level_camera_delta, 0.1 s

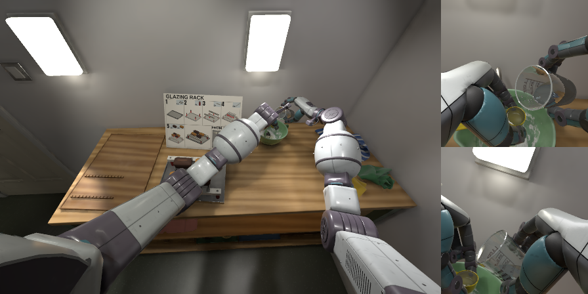R 356 546 760, -37 79 48, -15 -56 81, 56, tips 22 18 153, 34 94 155, 9 94 154. L 289 592 723, 56 81 17, 31 -1 -95, 16, tips 22 -31 153, 23 -82 155, 9 -55 84. Base. Camera 726, 0 73 68, 100 0 0

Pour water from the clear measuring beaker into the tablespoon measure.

R500500500500500500485t501517498i498491499m500492498 L500500500500500500485t500496499i500504499m500500500 B500500500
